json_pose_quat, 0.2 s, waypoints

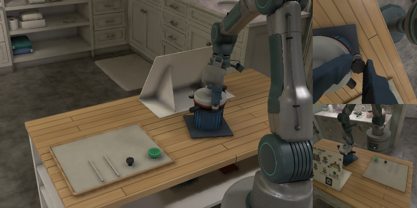R 488 -78 168, -11 9 -99, -76 64 14, 25. Camera -511 624 805, 80 -37 -48, -41 -91 2
{"arm": {"position": [0.488, -0.078, 0.168], "rotation": [0.031, 0.421, -0.904, -0.065], "gripper": 0.025}}

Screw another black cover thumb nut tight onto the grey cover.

{"arm": {"position": [0.494, -0.074, 0.166], "rotation": [0.011, 0.155, -0.985, -0.069], "gripper": 0.011}}
